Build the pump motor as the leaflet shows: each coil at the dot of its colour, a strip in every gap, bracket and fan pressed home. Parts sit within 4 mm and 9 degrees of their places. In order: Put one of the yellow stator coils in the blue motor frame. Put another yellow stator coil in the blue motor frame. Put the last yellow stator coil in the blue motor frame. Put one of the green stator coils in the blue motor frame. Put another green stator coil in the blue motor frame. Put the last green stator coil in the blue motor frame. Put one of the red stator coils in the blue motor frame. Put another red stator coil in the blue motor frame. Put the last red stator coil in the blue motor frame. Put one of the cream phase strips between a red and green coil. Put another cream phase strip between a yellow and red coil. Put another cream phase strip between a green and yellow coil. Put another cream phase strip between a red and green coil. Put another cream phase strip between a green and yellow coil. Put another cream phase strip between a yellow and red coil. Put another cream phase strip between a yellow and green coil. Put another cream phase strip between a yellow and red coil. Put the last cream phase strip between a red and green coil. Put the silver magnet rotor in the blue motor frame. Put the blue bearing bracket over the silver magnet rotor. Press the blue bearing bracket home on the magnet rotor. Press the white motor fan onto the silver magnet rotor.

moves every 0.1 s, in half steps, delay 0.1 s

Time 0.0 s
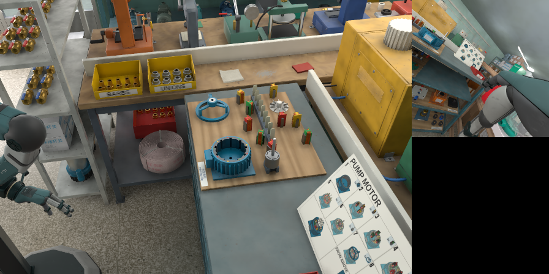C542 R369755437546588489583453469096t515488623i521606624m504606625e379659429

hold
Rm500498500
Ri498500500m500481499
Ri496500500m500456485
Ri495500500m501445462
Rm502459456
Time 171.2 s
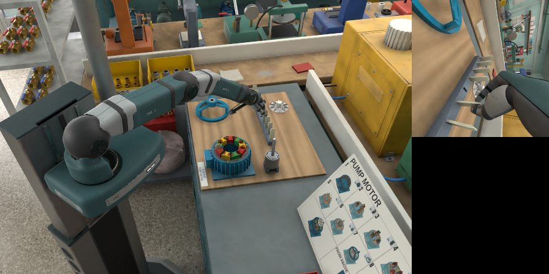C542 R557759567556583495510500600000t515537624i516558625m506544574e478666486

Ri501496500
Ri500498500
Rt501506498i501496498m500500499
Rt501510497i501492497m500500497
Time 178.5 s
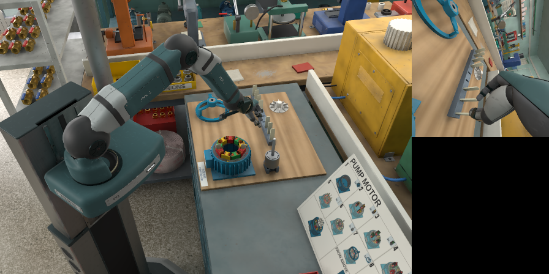C542 R548749539547588490527496596011t515529624i515565625m507543571e480634479

R538516569498498504500m500501502
R521508542
R508502519
hold
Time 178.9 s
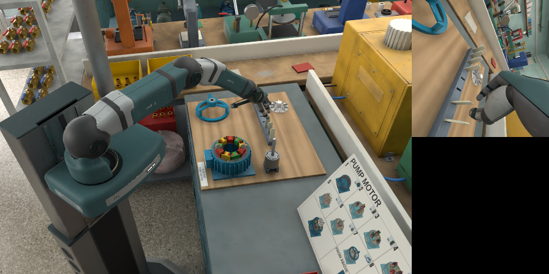C542 R559753557542590488526500596011t515528624i515565625m507543574e481653483

R498500500500500500500
hold
hold
R500516498
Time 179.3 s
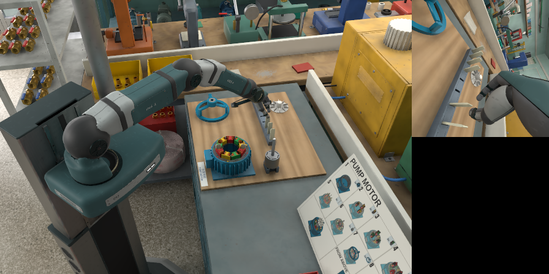C542 R559752557542590488526500597011t515528624i515565625m507544574e481654484

R500528498
R500532500
R500526500
hold
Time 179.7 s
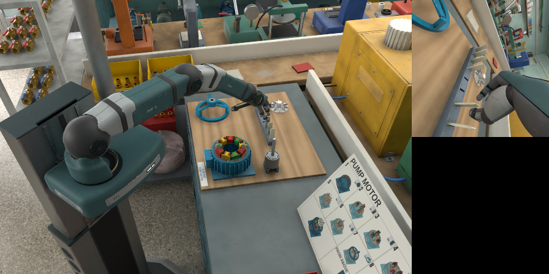C542 R559758557542590488526500597011t515528624i515565625m507544574e481658484

R500504500
R500500500
Rt500505500i500495500
hold
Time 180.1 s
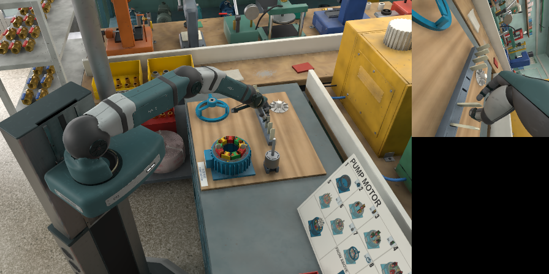C542 R559759557542590488526500597011t515529624i515565625m507544574e481660484

Ri500495500
Rt500504500i501495500
Rt500504500i501495500
Rt500504500i501495500
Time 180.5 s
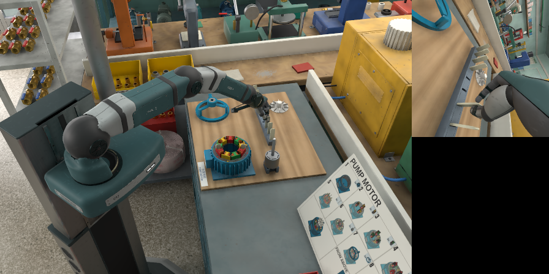C542 R559759557542590488526500597002t515534624i516559626m507544574e481660484

Rt500504500i500495500
Rt500504500i500495500
Rt500501500i500497500
Rt501504499i501495498m499500499
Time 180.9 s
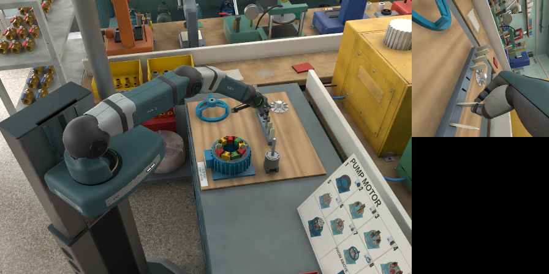C542 R559759557542590489526500597000t515537625i516555626m507544574e481660484

Rt501508497i501491496m500500497
Rt502511496i502491496
Rt501512496i501494497m500500497
Ri501495497m500500497
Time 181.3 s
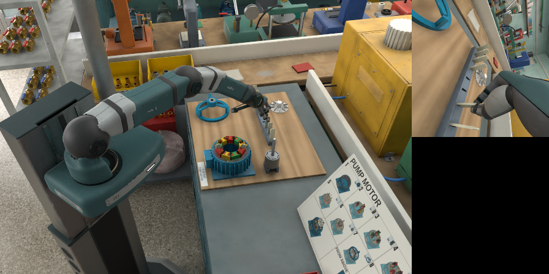C542 R559759557542590489526500597000t515536625i517550625m507544571e481660484

Rt502511496i501496497m500500497
Rm500500497
Rt502512496i501494497m500500497
R500496500
R500474500t501509497i501491497m500500497
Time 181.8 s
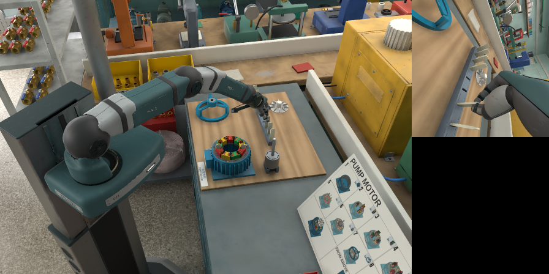C542 R559759557542590488526500597000t515538624i517553625m506544568e481660484

R500450498
R491436491502502502500t502509497m500500497
R482434479502506504500
R465438459505512508500
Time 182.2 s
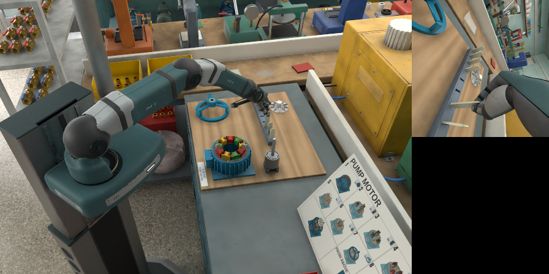C542 R558751557542590489527500596000t515539623i516553625m506544565e481651483

R445446440507516513500m500501499
R430454425509520515500
R423460416509522517500
R421464410509524517500
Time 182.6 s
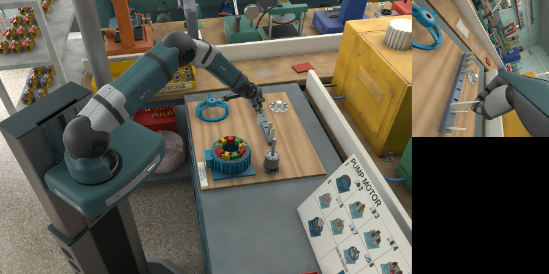C542 R547739545534594490537496593000t515539623i516553625m507545563e477627479

R421464410511524517500
R419466410511526517500
R419468412510526519500
R427480417507524517500
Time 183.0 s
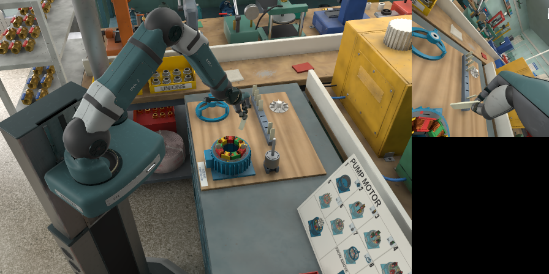C542 R529731527521598494553493584000t515539623i516553625m507545563e470608470

R438494429507520513500
R458514453505514510500
R478528476502508506500
R491524489
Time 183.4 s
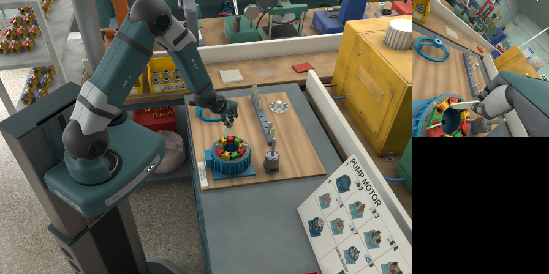C542 R515730512511599498565494575000t515539623i516553625m507545563e465599464

hold
hold
hold
R500504498502504502500
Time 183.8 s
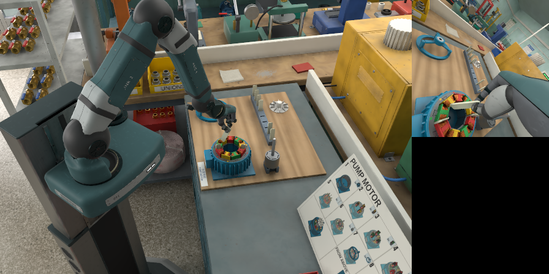C542 R514733511510599498567495575000t516539623i516553625m507545563e466601465

R500506498506508502500
R498506498
R498506498
R498508500t501507498i502490496
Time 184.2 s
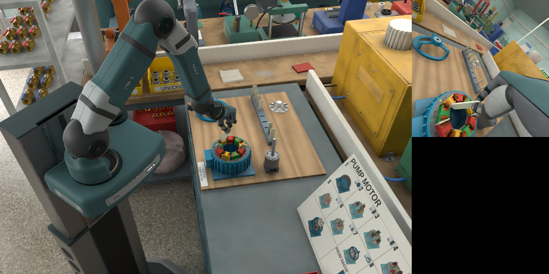C542 R514734511509600500569493572000t516539623i516553625m507545563e467601465

R496510502
R494514504500498500500
R492518505
hold
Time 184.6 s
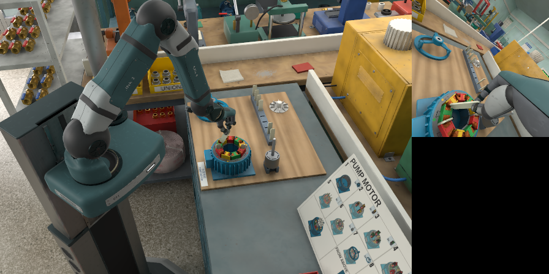C542 R513736511509600500569493572000t516539624i517553625m507545563e468603466

R498504500
hold
hold
R494516504500498500500
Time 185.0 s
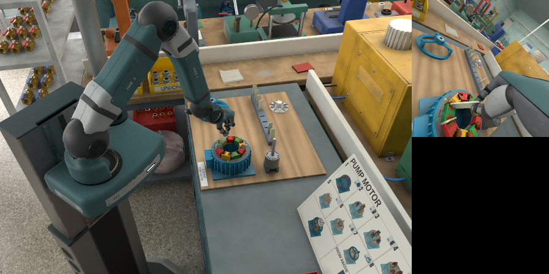C542 R513738511509600500568493573000t516538624i517553625m507545563e468604467

R489532509500496500500
R481532514500494500500
R475522516500494500500
R473522516500494500500
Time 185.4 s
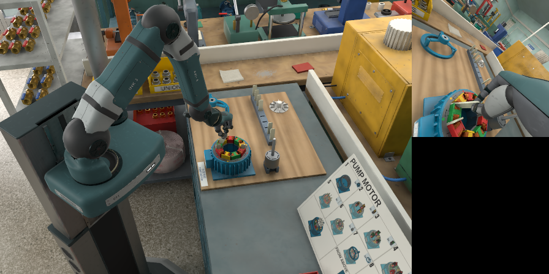C542 R511742513509600500567494574000t516538624i517553625m507545563e470608470

R477528514500494500500
R487534507
R494536502
R498522500
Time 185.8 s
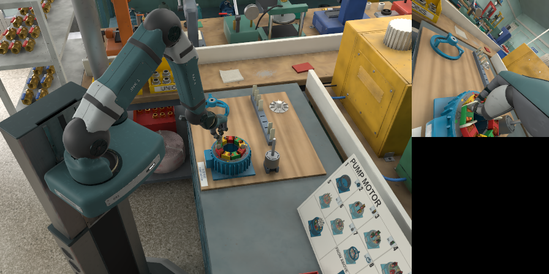C542 R506748516509600501564494577000t516538624i517552625m507545563e470613475

R498508500
hold
hold
Rt501504499i501495498
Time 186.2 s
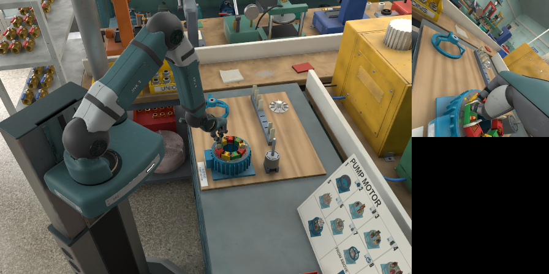C542 R506751516509600501564493577000t515539623i517553625m507545563e471615476

Rt501500500i500500501
Rt500498500i500502500
Rt500495500i499504499
hold
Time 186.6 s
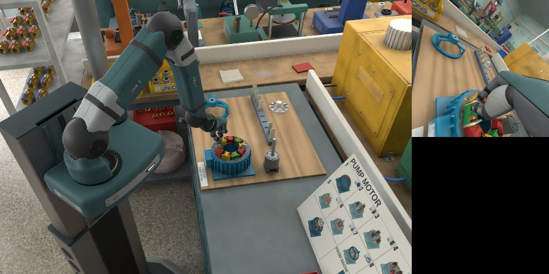C542 R506751516509600501564493577000t515539623i517555627m507545563e471615476

hold
Rt501496501
Rt501495501
R500494498t501494502
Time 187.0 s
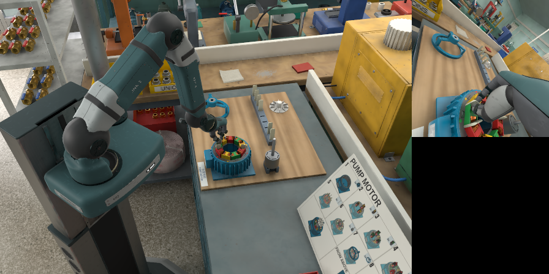C542 R506751516509600501564493577000t514538622i516558625m507545563e471615476

R502476496t501493502
R511456487500504500500t500497501i500502500m500500502
R526446468502510500500t500501500
R542444449500516500500t500501500i500502501m500499507
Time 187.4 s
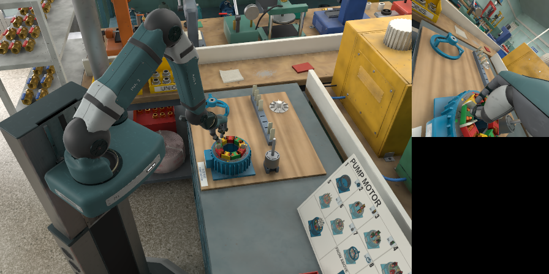C542 R507746515509600501564494576005t515532624i516558625m507545563e470611473

R557444433500520500500m500499504
R563446429500520500500m500499507
R559450431500520500500m500500505
R549460440498516500500m500500505
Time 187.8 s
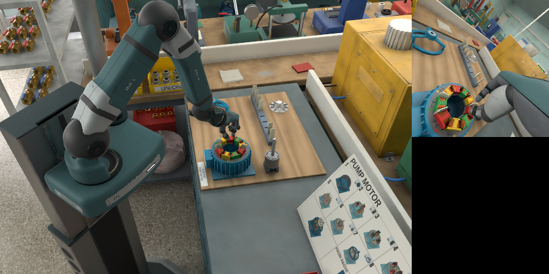C542 R518734503509600500574493567004t515533624i516561626m507544569e470601462

R537472455498512500500
R524482472
R511492487500504500500
hold
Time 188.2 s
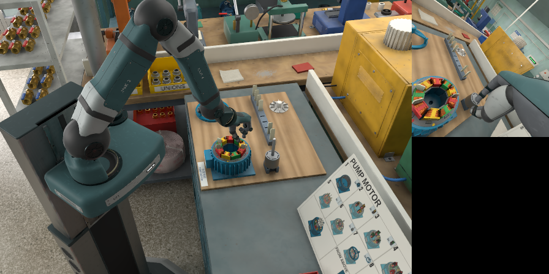C542 R525728493509600499580494560004t515533624i516560626m507544574e469597454

hold
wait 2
R500500498
B493500498
B480500495
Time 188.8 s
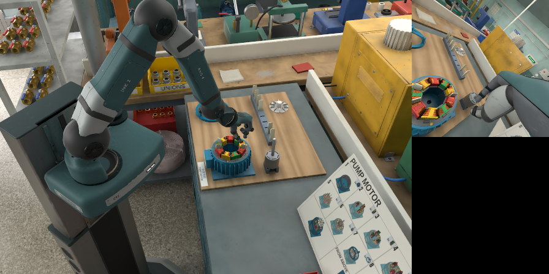C542 R526727493509600499580494559004t515533624i516560626m507544574e469597454

B465500490
B453501486
B445501483
B440501483
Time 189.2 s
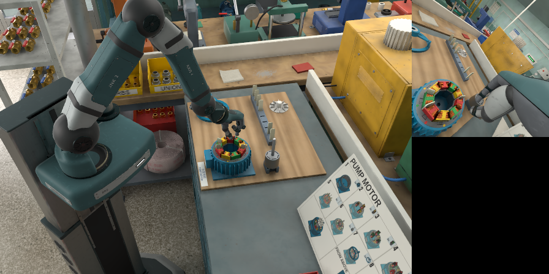C542 R519727497509600499582494558004t515533624i516560626m507544574e459597460

B439501483
B442501483
B449501484
B459501488
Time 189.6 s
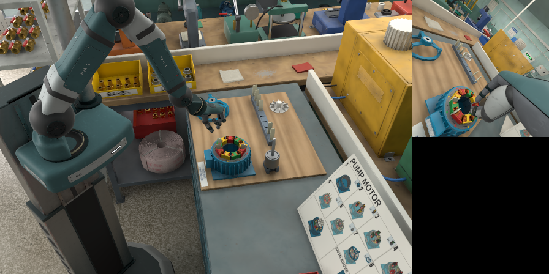C542 R500727508509600498585494553004t515533624i516560626m507544574e440597474

B471500492
B485500497
B492500504
B487500516
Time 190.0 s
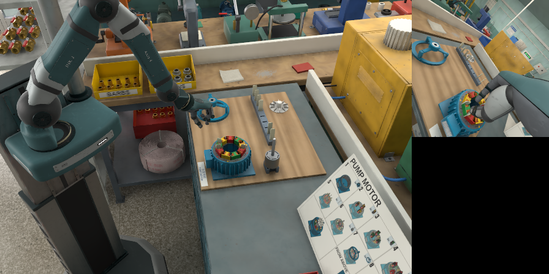C542 R491727514509600498586494550004t515533624i516560626m507544574e431597481

B475499532
R493498509 B463499547
B454498558
B447497566
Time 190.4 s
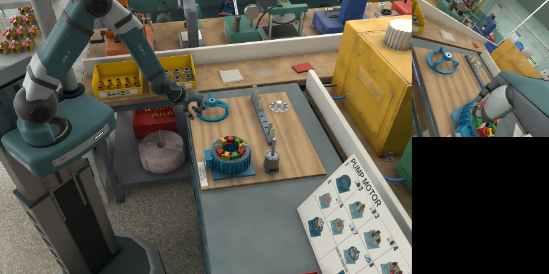C542 R480727530509600499582494557004t515533624i516560626m507544574e422597492

R500500498 B443496571
R498498500500498498500 B440496572
R496498502 B442496570
R498500498500500500500 B445497566
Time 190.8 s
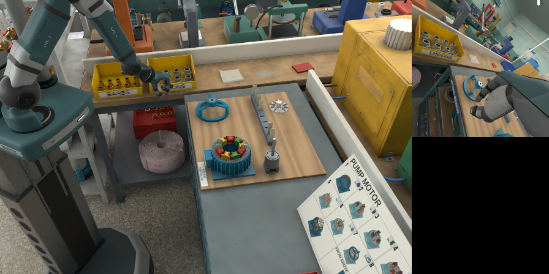C542 R445727566509600500568493573004t515533624i516560626m507544574e396597517

R502500496 B452497558
B461498548
B473499533
B484499518
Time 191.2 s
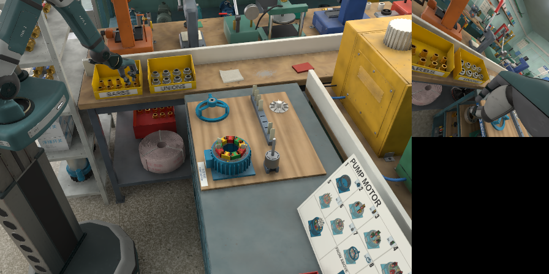C542 R408727591509600502553493584004t515533624i516560626m507544574e370597534

R506500496 B497500507
B509500506
R504500500 B520500513
B531500522
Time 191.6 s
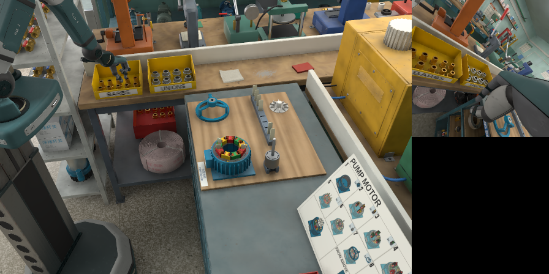C542 R403727594509600502550493586004t515533624i516560626m507544574e366597537

B541501529
R502502500 B549501535
B557502538
R500500500 B562502542
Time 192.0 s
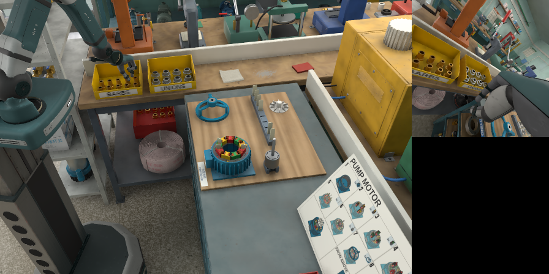C542 R411727597509600503543493590004t515533624i516560626m507544574e379597537

B566502545
B568503546
B567503546
B565502543
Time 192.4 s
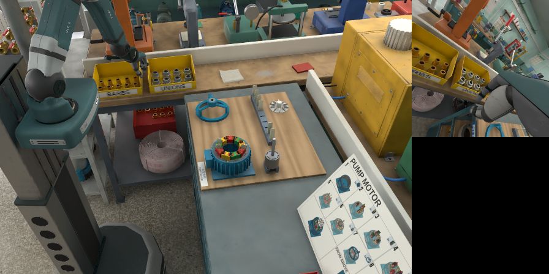C542 R424727604508600504531493595004t515533624i516560626m507544574e400597540

B561502539
B555502537
B547502532
B538501526
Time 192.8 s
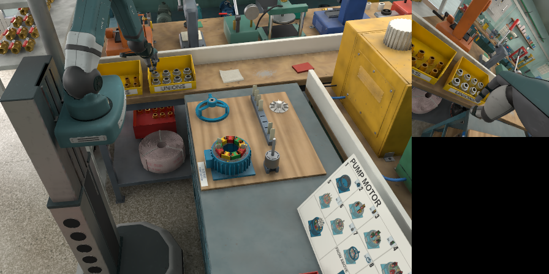C542 R435727610508600505521494598004t515533624i516560626m507544574e419597545

B528501518
B518500511
hold
hold
